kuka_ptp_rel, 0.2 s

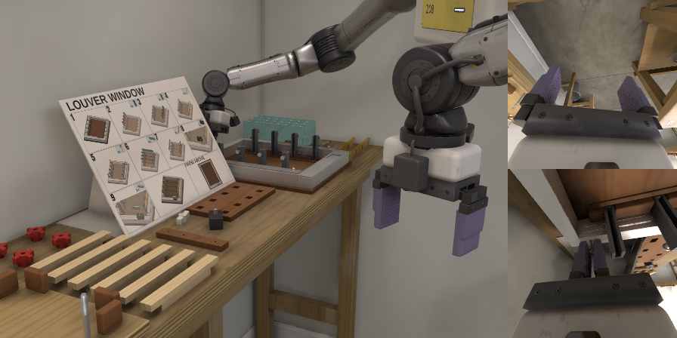R joints 24 55 -34 72 78 -65 -60, 503 -494 70, 19 29 -94, -83 56 0, 8. L joints 36 92 -70 136 65 -66 86, 267 403 198, 0 0 -100, -58 82 0, 94. Torso joints 587. Base. Camera 527 1003 453, -10 -95 -28, -99 10 0

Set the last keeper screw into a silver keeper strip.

R: PTP_REL {A1 -0.02, A2 -0.15, A3 -0.01, A4 -0.39, A5 0.02, A6 0.13, A7 -0.32}
R: GRIP(7.5)
